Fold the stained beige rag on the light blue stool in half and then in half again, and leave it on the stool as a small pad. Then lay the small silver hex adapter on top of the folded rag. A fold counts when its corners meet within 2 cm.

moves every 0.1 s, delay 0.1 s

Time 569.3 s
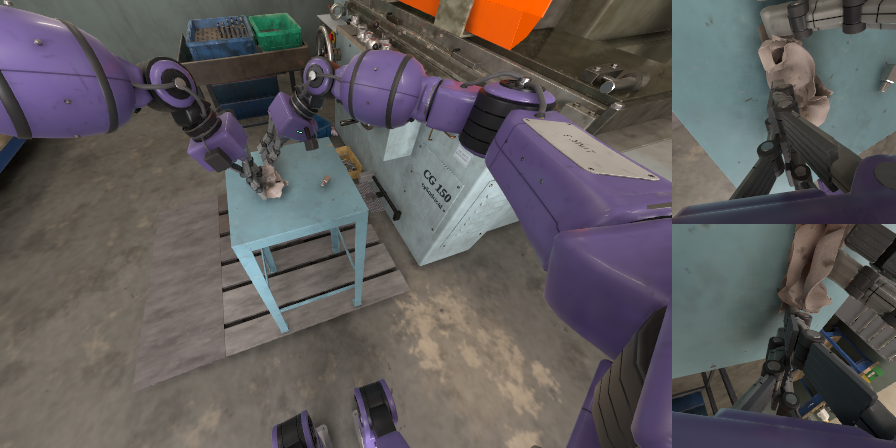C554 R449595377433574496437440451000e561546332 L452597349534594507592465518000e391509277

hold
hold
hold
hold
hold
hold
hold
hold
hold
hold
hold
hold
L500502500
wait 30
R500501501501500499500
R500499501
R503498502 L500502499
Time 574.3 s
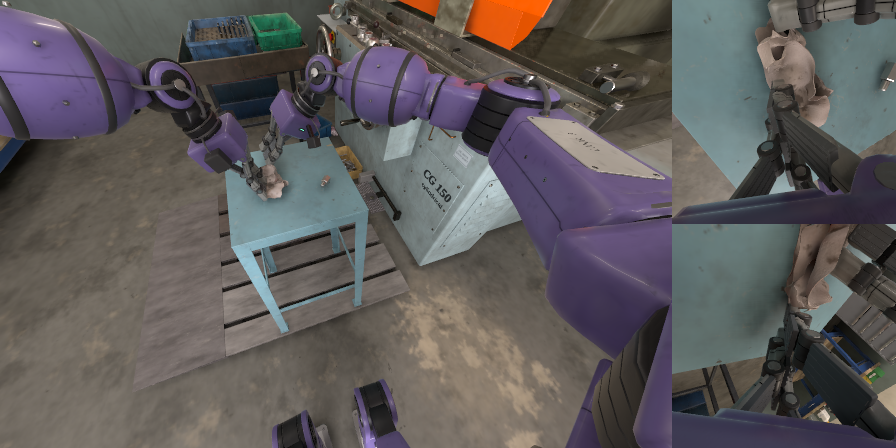C554 R452594378433574496437441450000e562545332 L452597349534594507592465518000e391509276

R509499506
R510500506
R510500507
R509498508
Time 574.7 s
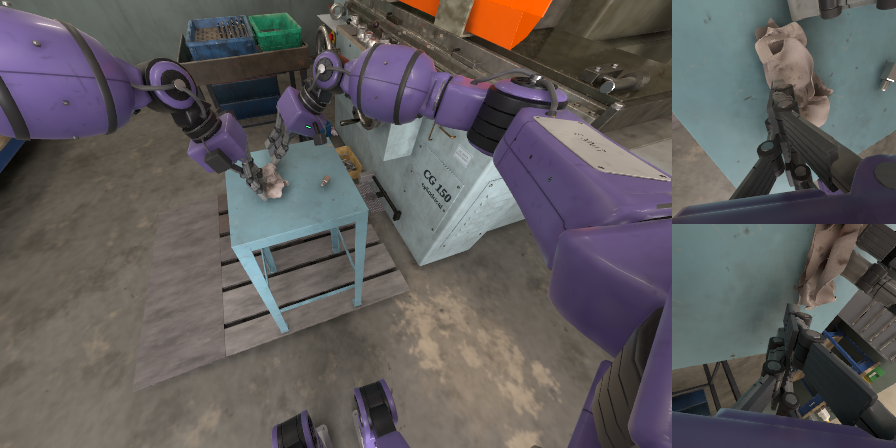C554 R456594380433574496437441450000e564545332 L452597349534594507592465518000e391509276

R508496509
R507494510
R505494510
R502496506
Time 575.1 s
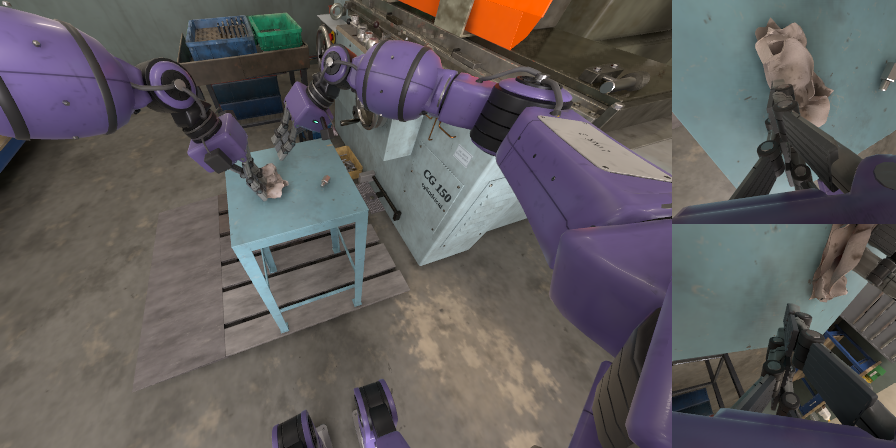C554 R459592384433574496437441450000e564544332 L452597349534594507592465518000e391509276

hold
hold
hold
hold
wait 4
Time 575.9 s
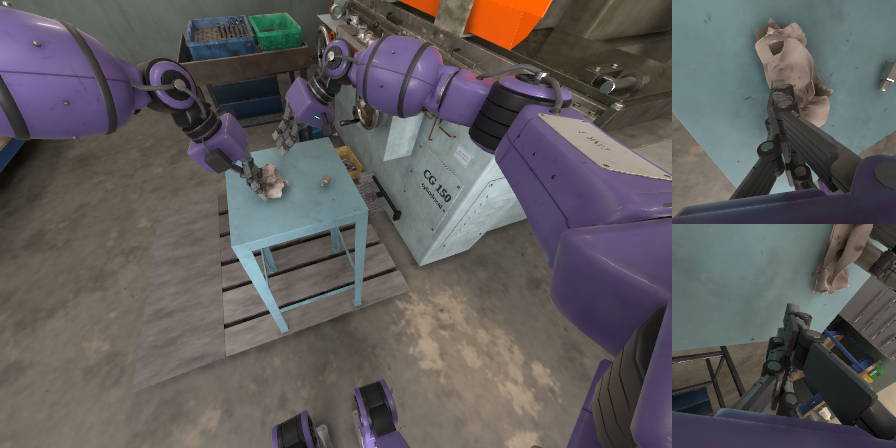C554 R459591385433574496437441450000e564544332 L452597349534594507592465518000e391509276

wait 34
L500499500
L500496499
L499493500499500500500
L498489501
L497486502
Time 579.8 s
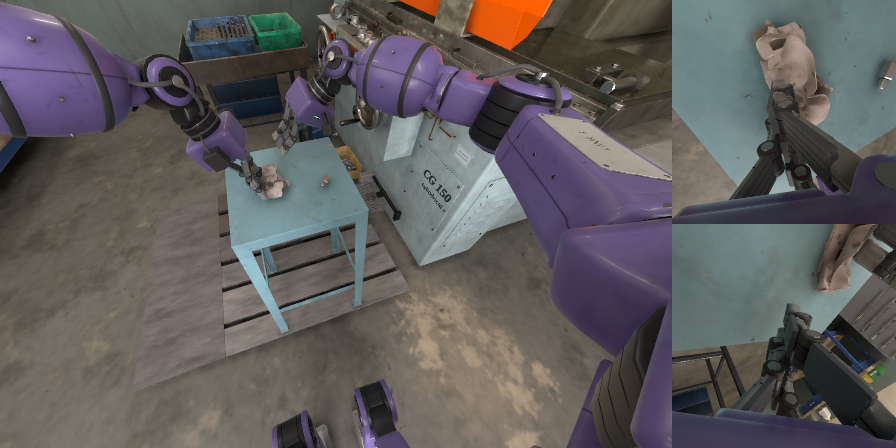C554 R459591385433574496437441450000e564544332 L451594349534594506592465518000e391508276

L495485503
L494487508498501500500
L493490513497501500500
L493493516497500500500
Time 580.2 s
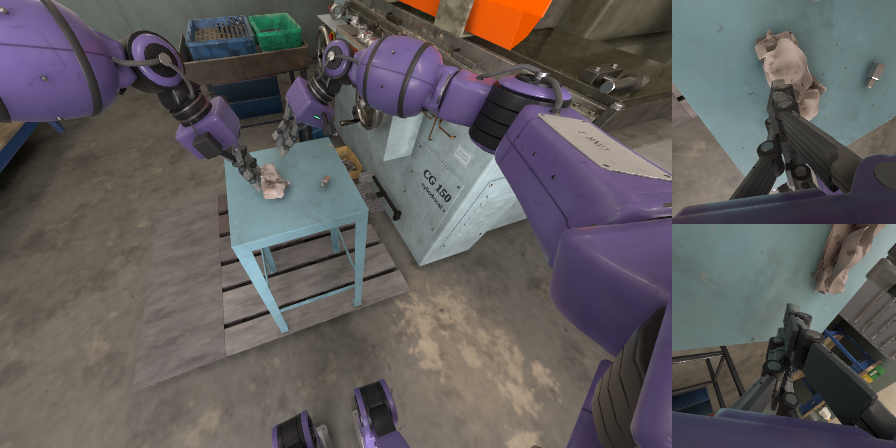C554 R459591385433574496437441450000e564544332 L449588352534594503592466518000e392507277

L494494516497500500500
L497497509
L499500503
hold
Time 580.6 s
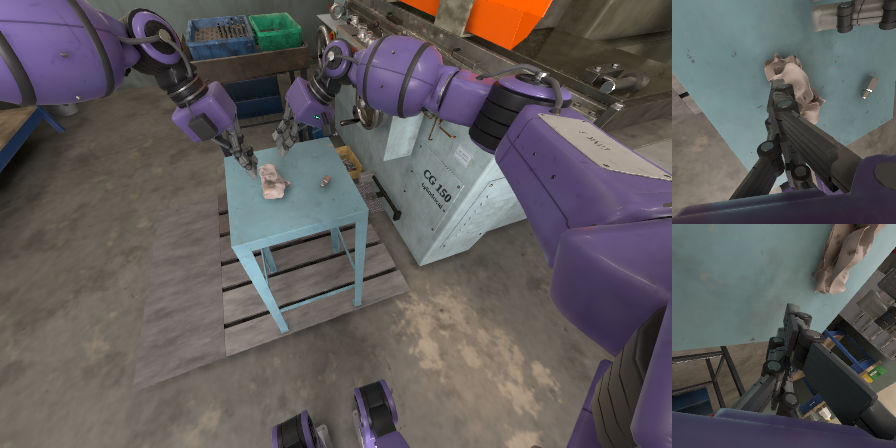C554 R459591385433574496437441450000e564544332 L447587356535594500592466519000e395508280

hold
hold
hold
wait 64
R506497495499503496540 L505501506496501502500
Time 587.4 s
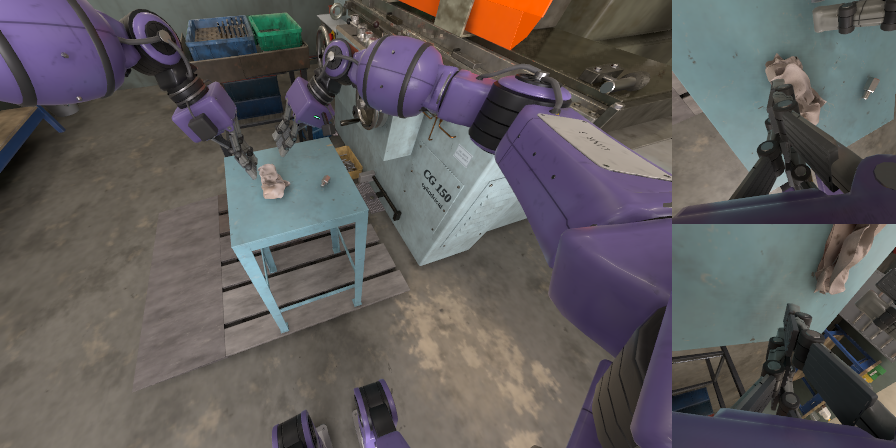C554 R459591385433574496437441450000e564544332 L447587356534594501592466519000e395508280

R512494489499505492500 L510503512493501504500
R516490485498507489500 L513505512493501504500
R518489482497508486500 L509507509495501503500
R519489481497508485500 L504508505
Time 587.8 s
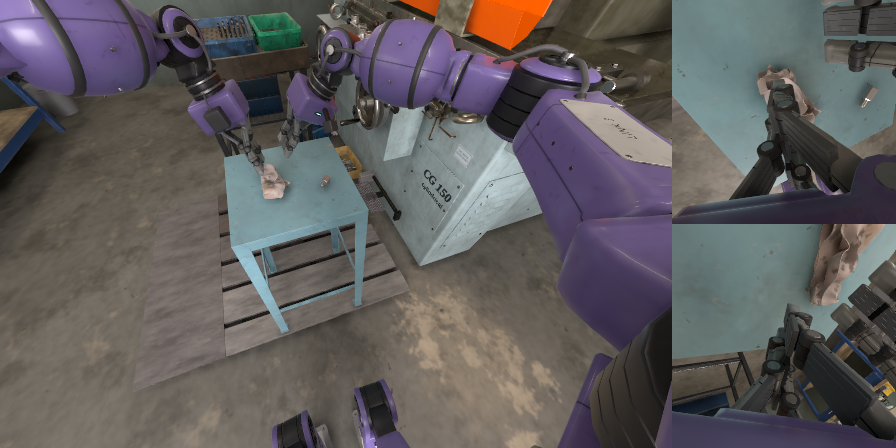C554 R467587378448585501421453460011e569535331 L452589361530595491594473520000e405511289

R520490480497509485500 L501510502
R520493480497509485500 L501511500
R521495479497508485500 L501510500
R522498478496508485500 L500508501
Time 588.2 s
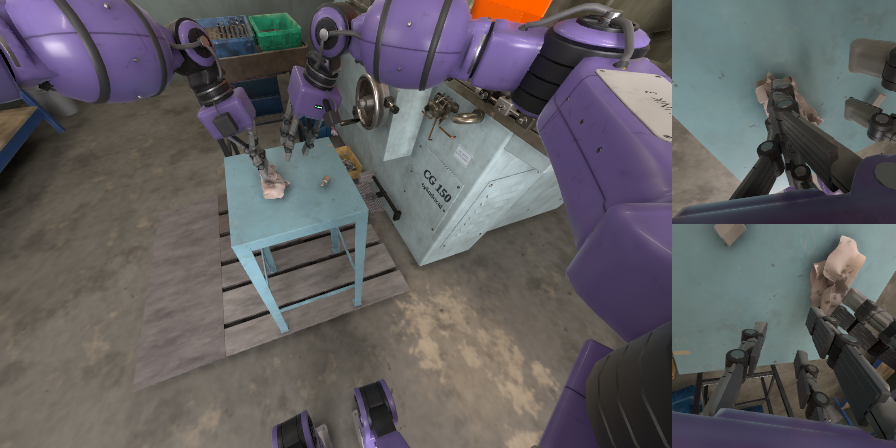C554 R475584370465594503410468472040e572527331 L452593361529595491594473520000e407514290

R523500477496508485500 L500506501
R523503476497508485500e501488499 L500505501
R523504476497509485500e500487499 L500505500
R521504478497508486500
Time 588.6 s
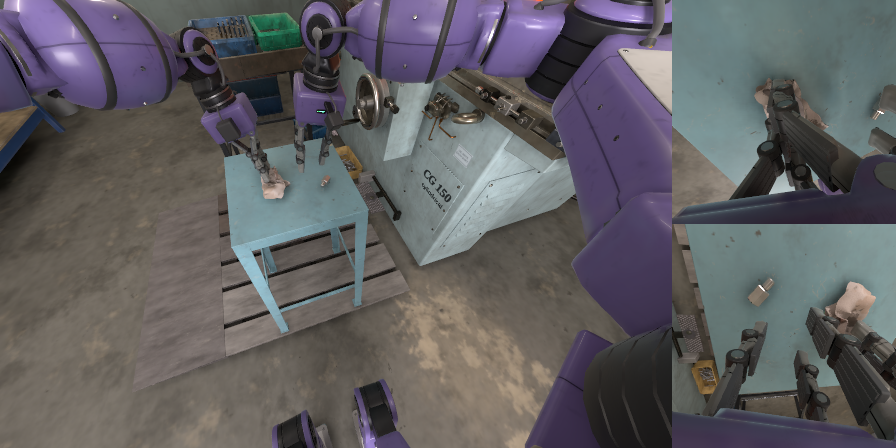C554 R486586359490599502401490487040e573522330 L452596362529595491594473520000e407515290

R519505481497507488500 L500501500
R512509487498505492500
R506511493498502496500
R502508497
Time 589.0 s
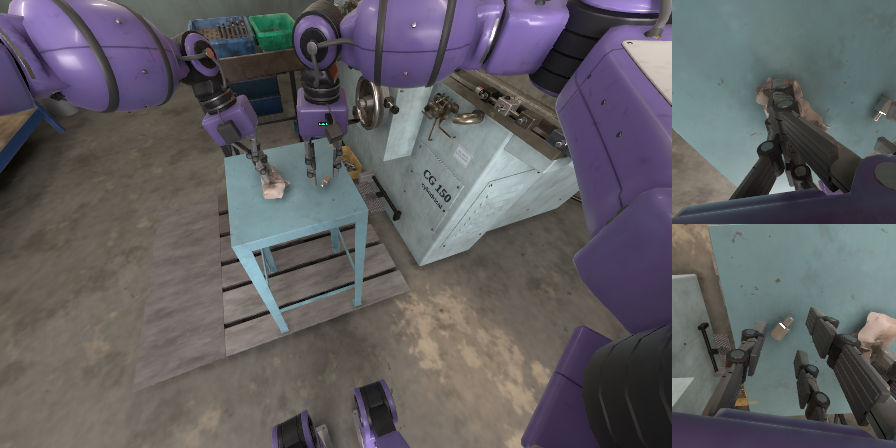C554 R491589354499600500400499493040e572522330 L452596362529595491594473520000e407515290

hold
hold
hold
hold
R500506500
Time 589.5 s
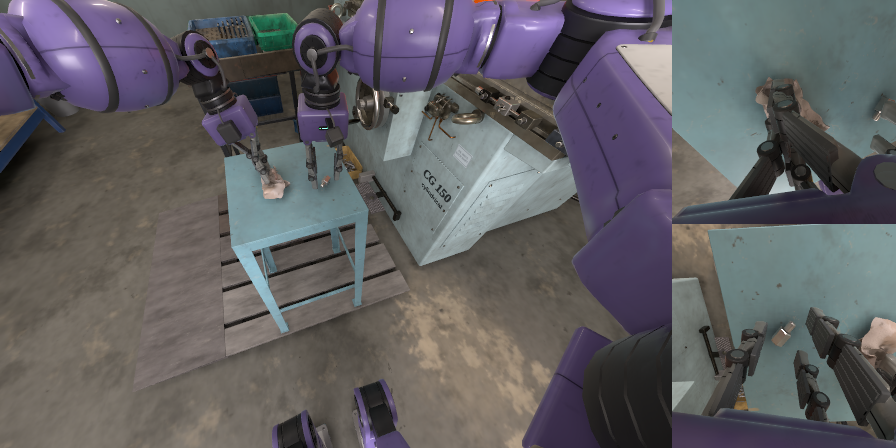C554 R491590354500600500400499493040e572522330 L452596362529595491594473520000e407515290

R500513500
R500515500
R500513500
R500508500
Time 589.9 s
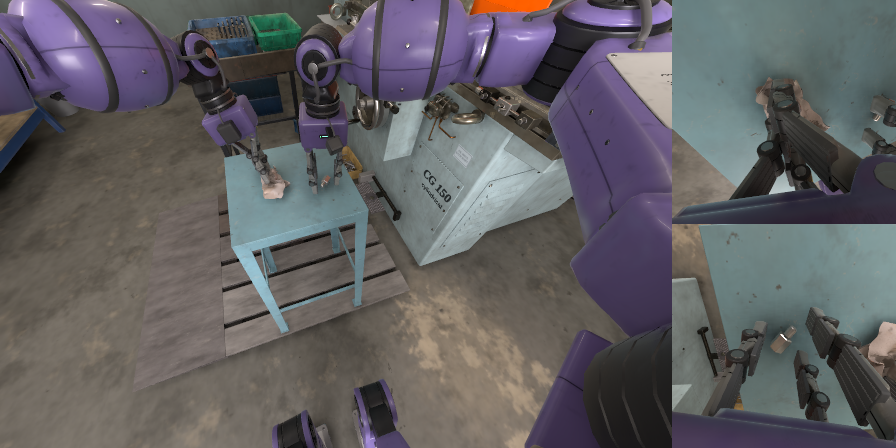C554 R491596354500600500400500493040e572525331 L452596362529595491594473520000e407515290

R500503500
hold
hold
R500501500500500499468
hold
